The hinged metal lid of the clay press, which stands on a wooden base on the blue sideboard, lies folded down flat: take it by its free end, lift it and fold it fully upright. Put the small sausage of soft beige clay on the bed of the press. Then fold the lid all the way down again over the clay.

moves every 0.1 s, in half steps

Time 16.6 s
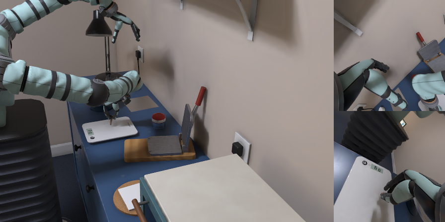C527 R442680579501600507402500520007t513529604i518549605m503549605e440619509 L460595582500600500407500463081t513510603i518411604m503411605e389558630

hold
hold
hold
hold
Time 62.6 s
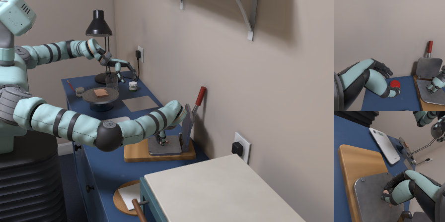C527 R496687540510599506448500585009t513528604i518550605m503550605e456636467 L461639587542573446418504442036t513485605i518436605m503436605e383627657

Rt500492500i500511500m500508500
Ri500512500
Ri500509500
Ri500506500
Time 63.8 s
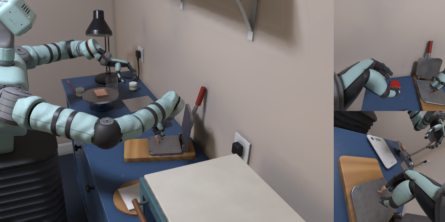C527 R494676538510599506448500585026t513520604i517559606m503558605e456630462 L461639587542573446418504442036t513485605i518436605m503436605e383627657

R494484497
hold
hold
hold
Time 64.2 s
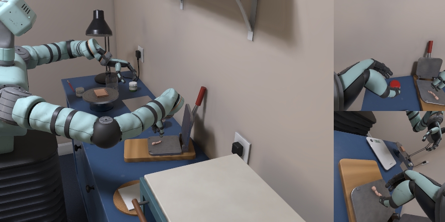C527 R494675537510599506448500585026t513520604i518559605m503558605e456630462 L461639587541573446418504442036t513485605i518436605m503436605e383627657

hold
hold
R480510499t500504500i500494500m500495500
R464522498
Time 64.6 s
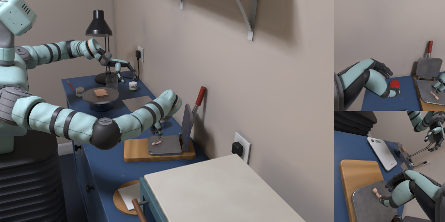C527 R491677537510599506448500585021t513522604i518556606m503556605e455630461 L461639588541573446418504442036t513485605i518436605m503436605e383627657

R458524498t500504500i500494500m500495500
R458526499t500504500i500494500m500494500
R468526499t500504500i500494500m500495500
R480524499t500504500m500495500
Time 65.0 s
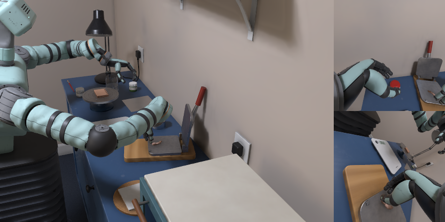C527 R484683537510599506448500585010t513526604i518549606m503549606e453633456 L461639587542573446418504442036t513485605i518436605m503436605e383627657

R490522500t499504500
R496520501t499504500
R506512503t500502499i500498499m500498499
R514502504t501508498i499494498m500497499
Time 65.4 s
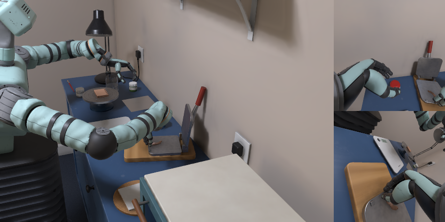C527 R484687537509599506448500585003t513531604i518546605m503547605e453636457 L461639587541573446418504442036t513485605i518436605m503436605e383627657

R515496506t500501500i500501500m501500500
R515496506i500502501
R517496507m500502500
R517496507
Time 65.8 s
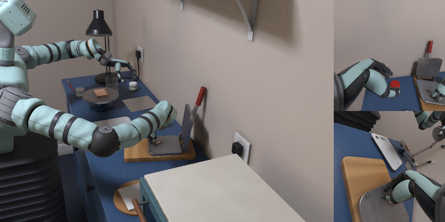C527 R488687539509599506448500585002t513532604i518547606m504547605e454636460 L461639587542573446419504442036t513485605i518436605m503436605e383627657

R517498507
R514496504
R500492500
R488484496
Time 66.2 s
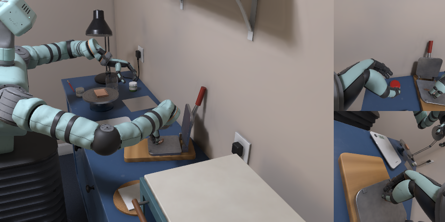C527 R490686539509599506448500585003t513531604i518547606m503547605e455636463 L461639588541573446418504442036t513485605i518436605m503436605e383627657

R486468496
R488456496
R490452496
R492456499
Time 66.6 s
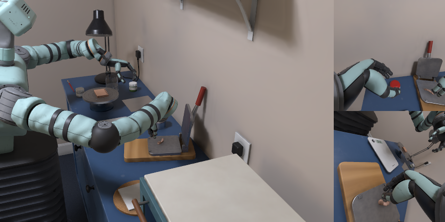C527 R488677539510599506448500585003t513531604i518547606m503547605e455632460 L461639587542573446418504442036t513485605i518436605m503436605e383627657

R494472499e504482503
hold
hold
hold
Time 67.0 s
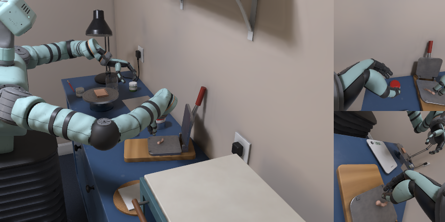C527 R488675539510599506448500585003t513531604i518547606m503547605e455630459 L461639587541573446418504442036t513485605i518436605m503436605e383627657

R510480498505500493500t500494500i500506499m500506500
R525458496510500485500t500488500i500512499m500511500
R535442495515498480500t500484500i500517500m500515500
R543432495518498476500m500512500
